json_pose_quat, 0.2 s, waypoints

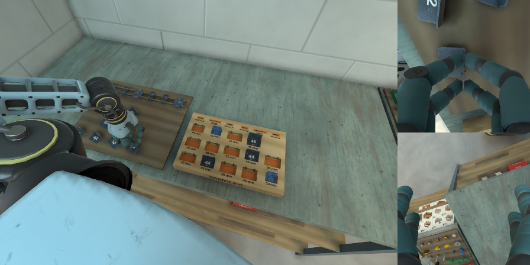R 333 -370 323, 0 0 -100, 0 100 0, 112, tips 19 -66 131, 19 66 131, -19 66 131, -19 -66 131. L 253 423 53, 7 0 -100, 99 8 7, 0, tips 18 7 130, 19 -6 131, -19 -7 130, -19 6 130. Base. Head 36 56. Camera 109 42 601, 45 33 -83, 59 -81 0
{"right": {"position": [0.333, -0.370, 0.323], "rotation": [0.001, 0.000, -1.000, 0.001], "gripper": 0.112, "thumb": [0.019, -0.066, 0.131], "index": [0.019, 0.066, 0.131], "middle": [-0.019, 0.066, 0.131], "ring": [-0.019, -0.066, 0.131]}, "left": {"position": [0.253, 0.423, 0.053], "rotation": [0.024, 0.680, 0.733, 0.023], "gripper": 0.000, "thumb": [0.018, 0.007, 0.130], "index": [0.019, -0.006, 0.131], "middle": [-0.019, -0.007, 0.130], "ring": [-0.019, 0.006, 0.130]}, "base": [0.000, 0.000, 0.000], "head": [0.628, 0.976]}

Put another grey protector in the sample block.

{"right": {"position": [0.332, -0.371, 0.323]}, "left": {"position": [0.256, 0.416, 0.083], "thumb": [0.018, -0.005, 0.125], "index": [0.019, 0.013, 0.121], "middle": [-0.019, 0.010, 0.121], "ring": [-0.019, -0.011, 0.121]}}
